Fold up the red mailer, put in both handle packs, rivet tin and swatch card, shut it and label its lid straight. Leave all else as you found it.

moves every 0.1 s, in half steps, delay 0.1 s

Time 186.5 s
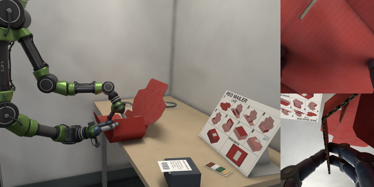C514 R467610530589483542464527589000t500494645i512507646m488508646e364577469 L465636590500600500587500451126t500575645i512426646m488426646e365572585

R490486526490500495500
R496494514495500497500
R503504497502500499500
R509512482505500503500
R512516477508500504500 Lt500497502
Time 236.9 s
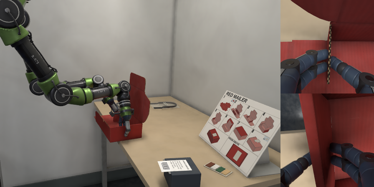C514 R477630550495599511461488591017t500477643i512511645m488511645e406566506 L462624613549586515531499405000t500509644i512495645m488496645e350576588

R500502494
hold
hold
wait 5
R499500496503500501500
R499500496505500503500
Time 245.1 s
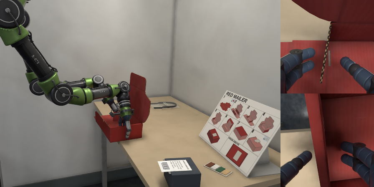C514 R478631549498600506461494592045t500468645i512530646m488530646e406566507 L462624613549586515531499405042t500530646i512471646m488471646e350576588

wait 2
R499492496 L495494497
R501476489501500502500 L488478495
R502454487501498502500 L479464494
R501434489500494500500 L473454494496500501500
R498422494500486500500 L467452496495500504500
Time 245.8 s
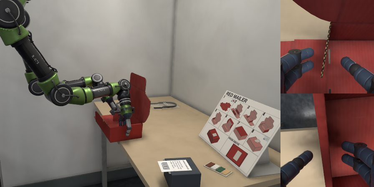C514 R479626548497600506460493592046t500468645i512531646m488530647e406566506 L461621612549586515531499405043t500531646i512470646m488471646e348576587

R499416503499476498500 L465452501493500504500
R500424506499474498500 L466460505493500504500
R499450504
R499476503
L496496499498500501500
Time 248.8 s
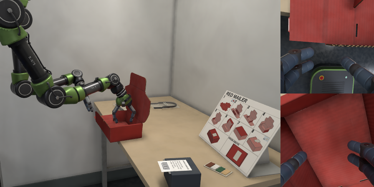C514 R475624571499600499402499482065t500458645i512540646m488540646e398569506 L418622619536593493534480408043t500531646i512470646m488471646e330578578

R499580504502480499500 L501538497
R499552503502488499500 L501522497
hold
L499502498
hold
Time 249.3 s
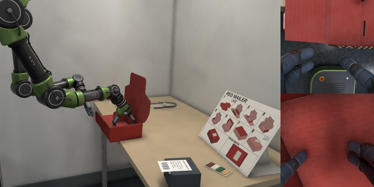C514 R475635572500600499404499472065t500458645i512540646m488540646e398569505 L418628619536593493534480408043t500531646i512470646m488471646e330578578

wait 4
R499498498
hold
hold
R499500498
R499506498
R499512498
R499516498
R499516498
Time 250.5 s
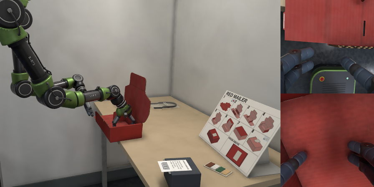C514 R475636572500600499404500472066t500458645i512541646m488541646e398569505 L418628619536593493534481408043t500531646i512470646m488471646e330578578

R497520499
Rt500499501
R497520497i500499501m500499501
hold
Rt500498501m500498501
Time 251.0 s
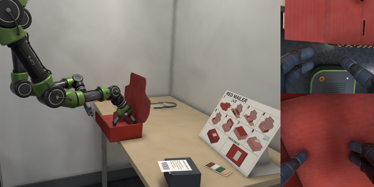C514 R475636572500600500404500472066t500460646i512542646m488543646e399569506 L418627618536593494534481408043t500531646i512470646m488471646e330578579

Rt500497501i500498501
Rm500497501
R495522497i500497501
R495524497t500496500 L509500503
Ri500497501m500496501 L519498507
Rt500496500 L533498512496500501500
Rt500496500i500497501 L545500517492502501500
Ri500497501 L555500516488502502500
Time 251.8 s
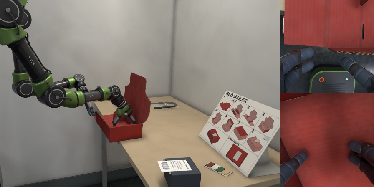C514 R475636572499600500404499472066t500459645i512542647m488542646e399569506 L422627620536593492534479408043t500531646i512470646m488471646e333578582

Rt500496501 L561502512485504500500
Ri500497501m500496501 L562500503486504502500
Rt500495501 L561500495488504502500
L558498485491502505500
L557498475496500508500t500501500
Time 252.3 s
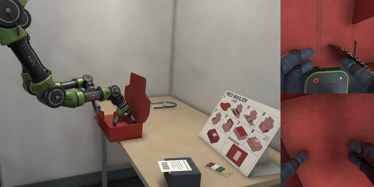C514 R475636572500600500404499472066t500459646i512541647m488542647e399569506 L433627620534592483532472409042t500530646i512470646m488471646e342577589

L550496467499498511500
R497522497 L545496458504498513500
L537494452506496519500t500502500
Ri500496500 L533492447509496522500
Rt500494500 L527490445510496524500
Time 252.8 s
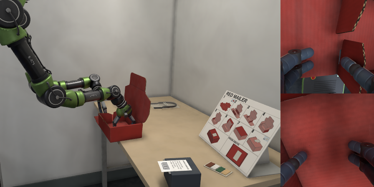C514 R475636572499600500404499472066t500458646i512541647m488541647e399569506 L442626612524596485536477410043t500531645i512470646m488471646e350576591

L519492441510498526500
L507492443510498524500
L496494442509498522500
L489496451507498517500
Rm500496500 L488498462506500513500
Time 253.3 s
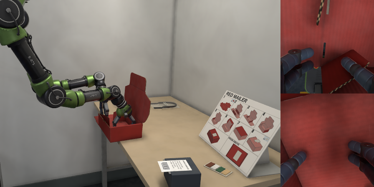C514 R475636572499600500404499472067t500457645i512541647m488541647e399569506 L443625600508599493540490409044t500531645i512470646m488471646e352575589

L491500478
Rt500496500
Rm500496501 L497500497501500502500
hold
Rt500497501 Lt500499500
hold
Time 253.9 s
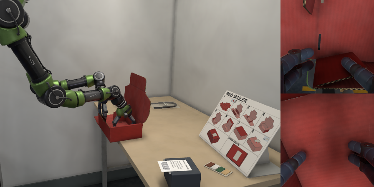C514 R475636572499600500404499472067t500457645i512541647m488542647e399569506 L442625598504600495541493409043t500531645i512470646m488471646e352576588

hold
L502502499
Rm500495501 L503504501
hold
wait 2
L506502511499500496500
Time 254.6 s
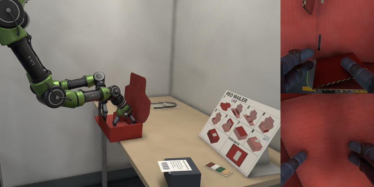C514 R475636572500600500404500472067t500458646i512541647m488542647e399569506 L442625598504600494540493409043t500531645i512470646m488471646e352576588

Rt500497500 L511502522498500492500
L516502537494500487500
L515504548493502483500
L505506555489502480500
L495508556491502478500
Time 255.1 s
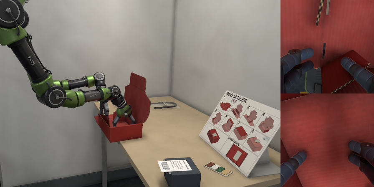C514 R475636572499600500404499472067t500457645i512541647m488542647e399569506 L445626605513599490539486409043t500531645i512470646m488471646e353575590

Rm500494501 L482510556490502474500
L478510555491502473500
Rt500498501 L470508552493504471500
L467504546497504472500
Rm500494500 L465502536500502475500
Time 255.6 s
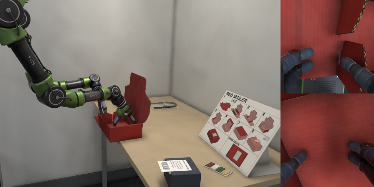C514 R475636572499600500404499472066t500458646i512541647m488542647e399569506 L440627616531594484533473410043t500531645i512470646m488471646e347576591

L473500526502502480500
L483500512
Rt500498500 L493500504501500496500
L498500501
hold
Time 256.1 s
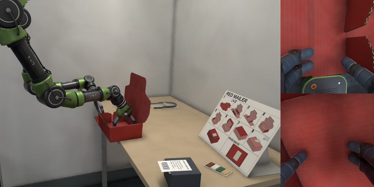C514 R475636572500600500404500472066t500457646i512540646m488541646e399569506 L437627619539590484530471409043t500531645i512470646m488471646e343577590

Ri500498501
R497522497
L495502504501500497500
Rm500493500 L481502512505500490500
Ri500498501 L464502524511500482500
L448502535515498474500
Ri500498501 L441506540517498469500
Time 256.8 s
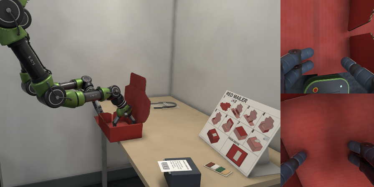C514 R475636572500600500404499472066t500458645i512540647m488541646e399569506 L433627622545588487528472408043t500531645i512470646m488471646e341577588

Ri500499501 L441506540521498466500
L445508537521498466500
Rm500495501 L448510534520498464500
Rt500499501 L449518531520498464500
L450526529520498464500
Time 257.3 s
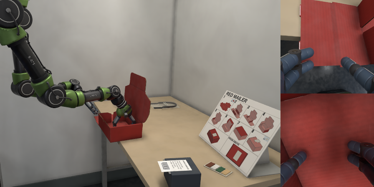C514 R475636572499600500404499472066t500458646i512540647m488540647e399569506 L421628631568574500523479405043t500531645i512470646m488471646e330578578

R497524497 L455532525518498465500
Rt500499500m500496500 L464536524518498465500
L471548522518498465500
Ri500499500 L480560523517498463500
L488568521517498463500
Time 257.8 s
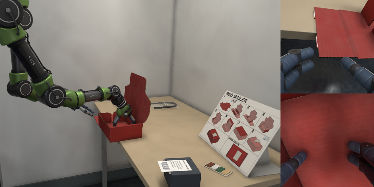C514 R475636572499600500404499472066t500458645i512541647m488540647e399569506 L413636636584553509519485403043t500531645i512470646m488471646e330578576

L495568518517500463500
Ri500500501 L512556519516500465500
L540538525516500470500
Rm500496501 L555520528512500477500
L557508528510500484500
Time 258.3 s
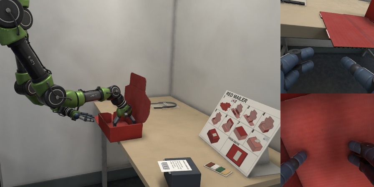C514 R475636572500600500404500472066t500458645i512541646m488541646e399569506 L416646640594531513517491402043t500531645i512470646m488471646e334578586

Rt500498500 L542502518
Rm500496501 L524500509
L509500503
L503502501500500500500
hold
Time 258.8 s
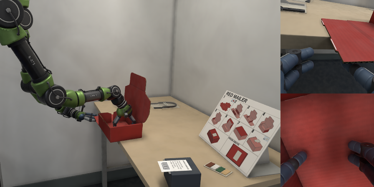C514 R475636572499600500404499472066t500458645i512541647m488541646e399569506 L423646643596525514516493402043t500531645i512470646m488471646e339577595

Rt500498501
L502500499
L502498499
L502488499500502500500
L502478499497506499500
L505464503495516497500
